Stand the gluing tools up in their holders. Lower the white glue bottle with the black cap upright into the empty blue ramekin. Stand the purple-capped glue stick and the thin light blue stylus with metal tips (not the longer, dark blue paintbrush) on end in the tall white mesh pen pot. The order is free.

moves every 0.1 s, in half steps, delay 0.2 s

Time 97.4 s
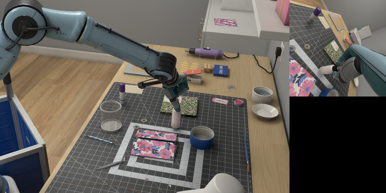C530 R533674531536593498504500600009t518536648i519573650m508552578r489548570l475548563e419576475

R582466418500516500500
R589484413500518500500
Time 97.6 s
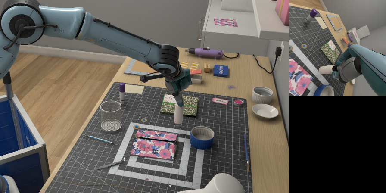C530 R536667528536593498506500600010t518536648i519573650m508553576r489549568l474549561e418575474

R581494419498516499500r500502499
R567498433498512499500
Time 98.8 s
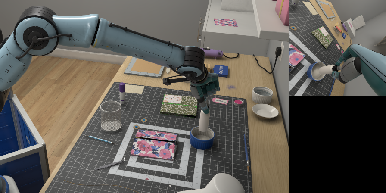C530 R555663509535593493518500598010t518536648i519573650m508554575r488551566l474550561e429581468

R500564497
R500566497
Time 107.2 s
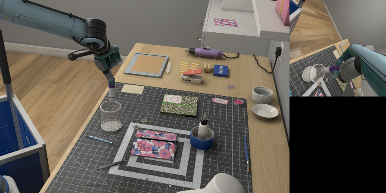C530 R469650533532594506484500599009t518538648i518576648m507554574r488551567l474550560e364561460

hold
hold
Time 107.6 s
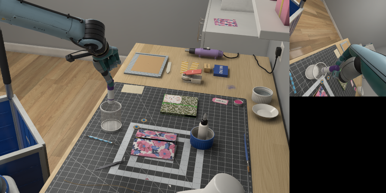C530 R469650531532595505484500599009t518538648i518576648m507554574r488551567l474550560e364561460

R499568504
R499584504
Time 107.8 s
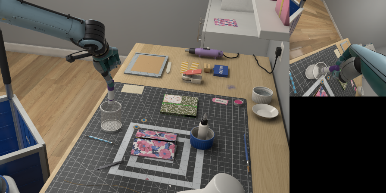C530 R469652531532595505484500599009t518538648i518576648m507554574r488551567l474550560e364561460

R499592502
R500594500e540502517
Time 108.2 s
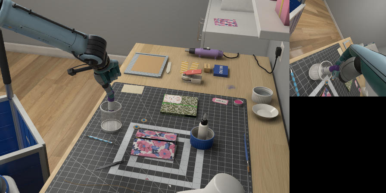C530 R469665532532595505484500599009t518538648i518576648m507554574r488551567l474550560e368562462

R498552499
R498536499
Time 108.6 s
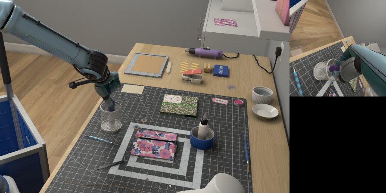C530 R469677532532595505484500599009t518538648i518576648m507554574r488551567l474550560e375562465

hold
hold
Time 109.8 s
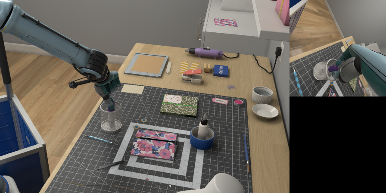C530 R469672532532595505484500599012t518536648i518578649m507554574r488551567l474550560e372562464

Rm500496507r500498508
Rm500500506r500500505l501498506
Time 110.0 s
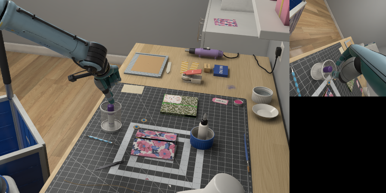C530 R469667532532595505484500599013t518536648i518578649m507554575r488551567l474549561e370561463

R500496500m500500503r500500503l501500504
Rm500500503r500500502l501500504
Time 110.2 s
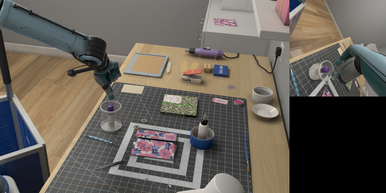C530 R469663532532595505484500599014t517533648i518579649m507551580r488549573l474548564e369561462

Rt500499500m500500503r500500502
Rr500500502l500500502
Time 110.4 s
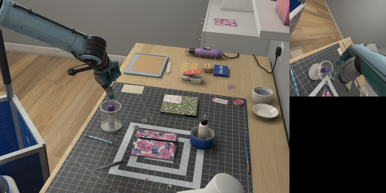C530 R469663532532595505484500599015t517533648i518579649m507552582r488549574l474547568e369561462

Rm500500503r500500502l500500502
Rt500498501i499502501
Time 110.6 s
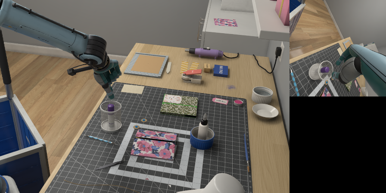C530 R469663532532595505484500599015t517532648i518579649m507552584r488549576l474547569e368561462

Rt500489502i499513502
Rt500474502i499529502m500501502r500500501
Rt501464500i500536499m500501502r500499501
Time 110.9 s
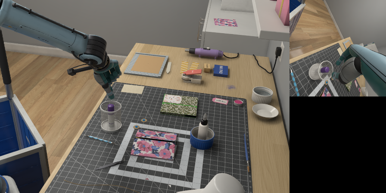C530 R469663532532595505484500599017t517531648i518581650m508551586r488549577l474547570e368561462

Rt501466497i501529497m500501502r500499501l501499500
Ri501517496
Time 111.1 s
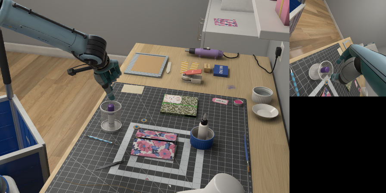C530 R469663532532595505484500599033t517521650i517593651m507551586r488549577l474547571e368561462

hold
Ri500503499
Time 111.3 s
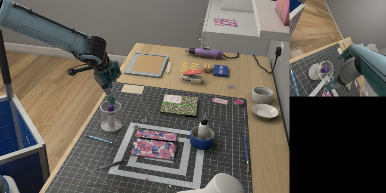C530 R469663532532595505484500599070t518497649i518617650m507552588r488548578l474547571e368561462

hold
hold
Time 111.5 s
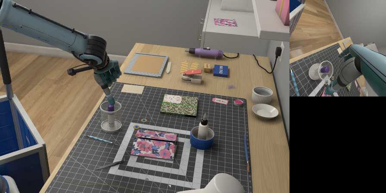C530 R469663532532595505484500599082t518488647i518624647m507552588r488548578l475546571e368561462

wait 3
R498500499500502500500t500503501i500498501
R499502494502504501500t500508501i500491502
R500504487500506503500t500511501i500488502
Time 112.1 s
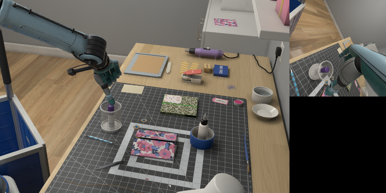C530 R469663532532595505484500599083t518488647i518624648m507552588r488548578l475546571e368561462

R500506482501508506500t500511500i500487501
R499508479501510506500t500510500i500490500
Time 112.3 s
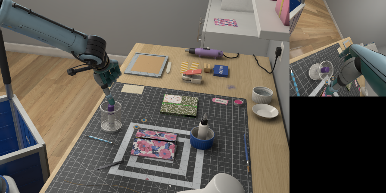C530 R469663531532595505486500599074t518493648i518618649m507552588r488548578l475546571e368561462

R499510476501512508500t500510500i500491500
R500512472501514508500t500510499i500490497
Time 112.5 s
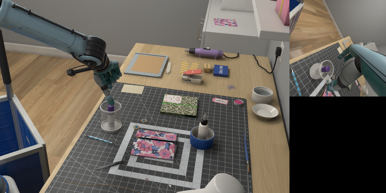C530 R469663530531595504487500599066t518499648i518612650m507552588r488548578l475546571e368561462

R500512469501514508500t500510494i500490492
R501512467501516508500t500511487i500491487
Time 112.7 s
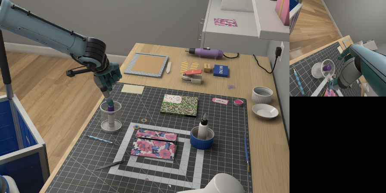C530 R469664528529596504490499600057t518505648i518606650m507552588r488548578l475546571e368561462

R501514464501516511500t501510483i501492484
R501514464501518511500t500506488i501492488
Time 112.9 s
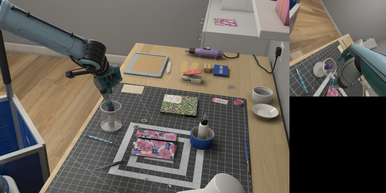C530 R469665526527596503494499600046t518512647i518598646m507552588r488548578l475546571e368561462

R500514462501518511500t501506492i502491493
R499514463500518510500t501507496i502490498
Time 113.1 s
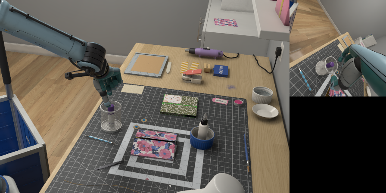C530 R469667522524597502500498600033t519521633i519590633m507552588r488548578l475546571e367561461

R500516462500518510500t501510498i501490500
R502516463500518510500t501508499i500495500
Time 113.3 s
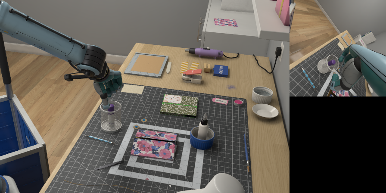C530 R469668520521598502504498600029t519522630i519587630m507552588r488548578l475546571e367561461

R502516463501518511500t500506500i500495500
R502516463501518511500t500506500
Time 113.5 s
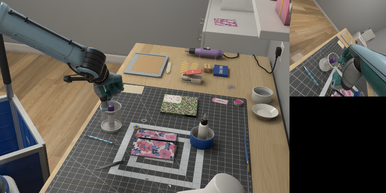C530 R468669516518598500510498599018t520529628i521579630m508552588r488548578l475546571e367561461

R499518463501518511500t499497499i500497499
R499518463501518511500t500499498i501495498m500500497r500500498l500501498
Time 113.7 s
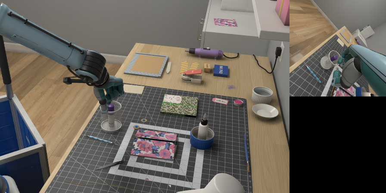C530 R469670513515599500515498599014t520533628i521577630m508552588r488548578l475546571e367561461

R501522464500518510500t500499500i500499500m500499500r500500501l500500501
R502526466500518510500t501503501m500500501r500500501l500500501
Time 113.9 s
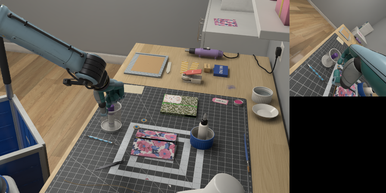C530 R468672510512599500520498598013t520533628i521575629m508552588r488548578l475546571e367561461

R504530467500516510500t501504501
R504534470501516511500t500501500i500499500
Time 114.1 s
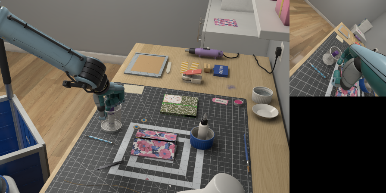C530 R468674507509600500525498597012t520533627i521574629m508551587r488548578l475547570e368561461

R505536475501514508500t501502498i501496498m500500498r500500497l500500498
R504540483501512508500t500501500i500501500m499500500r499500500l500500499
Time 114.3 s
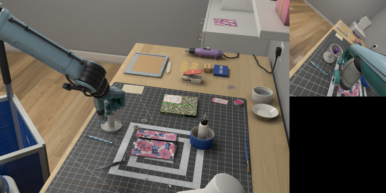C530 R468676505506600500530499595010t521535628i521575630m508552588r488548579l475546571e370562461

R505544491501510506500i500502500m500500501
R506548499r500500502l500500501
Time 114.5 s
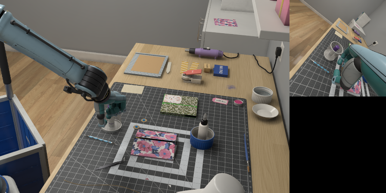C530 R469678503503600500533499594009t521536628i521573629m508552588r488548578l475546571e371562461

R506548505499506502500
R506546508499504502500
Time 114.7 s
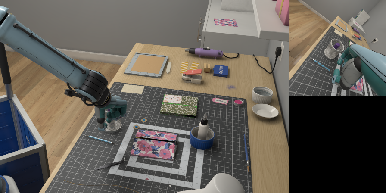C530 R469682502501600500536499593009t521537628i521574629m507552588r488548578l474546570e373562461

R504540508
R504532508
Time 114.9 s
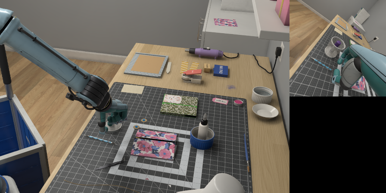C530 R470687503501600500537500593009t521537628i521575629m508552589r488548579l474546571e377563462

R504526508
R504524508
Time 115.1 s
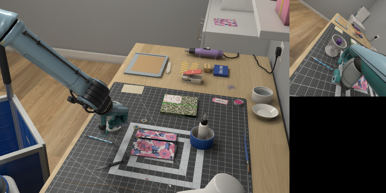C530 R470690503500600500538500592009t521537628i521575629m508552589r488548579l474546571e380564462

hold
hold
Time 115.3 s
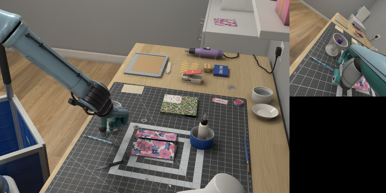C530 R470691504500600500538500592009t521537628i521575629m508552589r488548579l474546571e380564462

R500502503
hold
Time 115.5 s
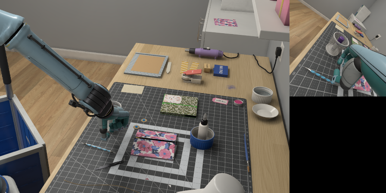C530 R470693504500600500538500592009t521537628i521575629m508552589r488548579l474546571e382564462

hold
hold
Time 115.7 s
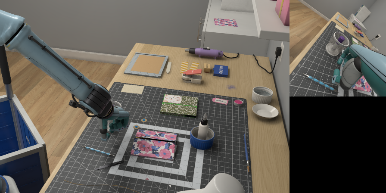C530 R470694504500600500538500592009t521537628i521575629m508552589r488548579l474546571e382564463

R500500482
R500500462
R500500440
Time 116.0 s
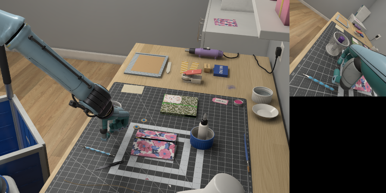C530 R470694504500600500538500592009t521537628i521575629m508552589r488548579l474546571e382564463

R498500429
R499500432
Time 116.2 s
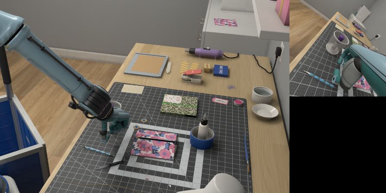C530 R471694500500600500538500592009t521537628i521575629m508552589r488548579l474546571e382564462

R499500445
R499500463
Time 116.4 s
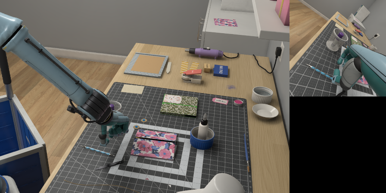C530 R470694495500600500538500592009t521537628i521575629m508552589r488548579l474546571e381564461

hold
hold
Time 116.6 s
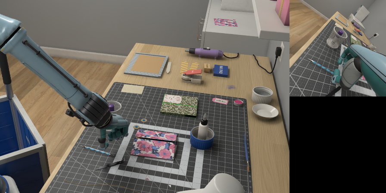C530 R470694490500600500538500592009t521537628i521575629m508552589r488548579l474546571e381564460

hold
hold
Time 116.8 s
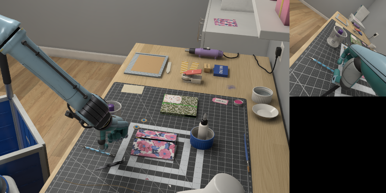C530 R470694489500600500538500592009t521537628i521575629m508552589r488548579l474546571e381564459

hold
R500520500
R500538500
R500548500
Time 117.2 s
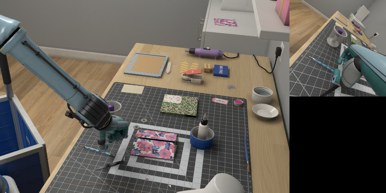C530 R470694489500600500538500592009t521537628i521575629m508552589r488548579l474546571e381564459

R500544500
R500536500
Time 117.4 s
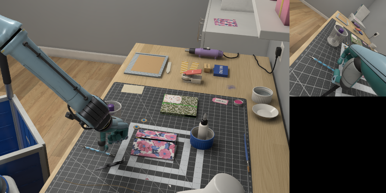C530 R470697489500600500538500592009t521537628i521575629m508552589r488548579l474546571e384566459

R500528500e526504500
R500518500
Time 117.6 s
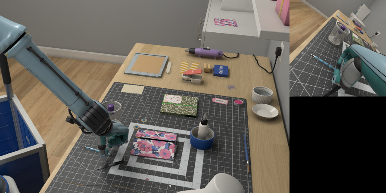C530 R470700489500600500538500592009t521537628i521575629m508552589r488548579l474546571e385566459

hold
hold
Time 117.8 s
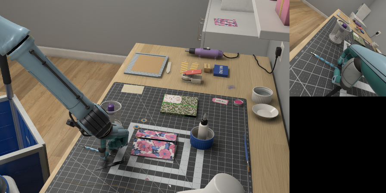C530 R470703489500600500538500592009t521537628i521575629m508552589r488548579l474546571e388567459

hold
Rt500502500i500499500
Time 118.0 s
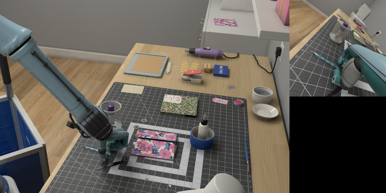C530 R470704489500600500538500592009t521537628i521575629m508552589r488548579l474546571e389567459

Rt500505500i500496500
hold
Ri500495500
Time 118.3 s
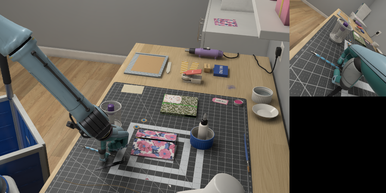C530 R470704489500600500538500592008t521538628i521575629m508552589r488548579l474546571e389567460

Rt500502500i501495500
Rt500502500i501495500
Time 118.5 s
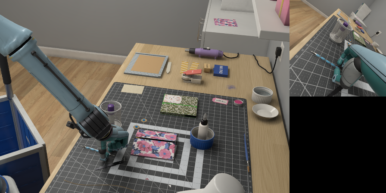C530 R470704489500600500538500592003t521541628i521572629m508552589r488548579l474546571e389567460

Rt500503500i501495500
Rt500503500i500495500
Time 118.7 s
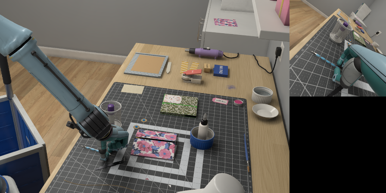C530 R470704489500600500538500592001t521542628i522569630m508552589r488548579l474546571e389567460

Rt500504500i500495500
Rt500500499i500499500
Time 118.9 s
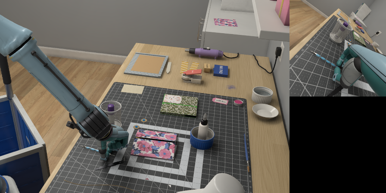C530 R470704489500600500538500592000t521543628i522567630m508552589r488548579l474546571e389567460

R500502500t500502498i500498498m500500498r500500498l501500499
Rt501503497i501497497m500500496r500500496l501501497
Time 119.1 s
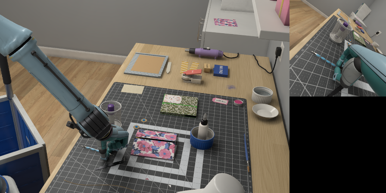C530 R470704489500600500538500592000t521544629i522565630m508552589r488548579l474546571e389566459

Rt501504498i501496498
R500502500m500500496r500500496l501500497
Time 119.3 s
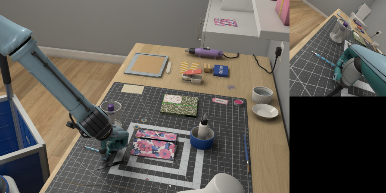C530 R470704489500600500538500592000t521544628i522565630m508552588r488548578l475546570e389567460

Rt500504499m500500496r500500497l500500497
R500504500m500500496r500500497
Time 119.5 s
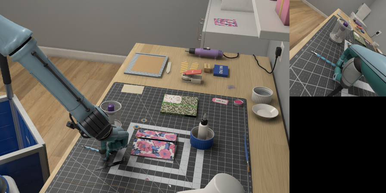C530 R470704489500600500538500592000t521544628i522565630m508552585r488548575l475547568e389567459

Rm500500496r500500497l500501497
Rm500500496r500501497l500501497
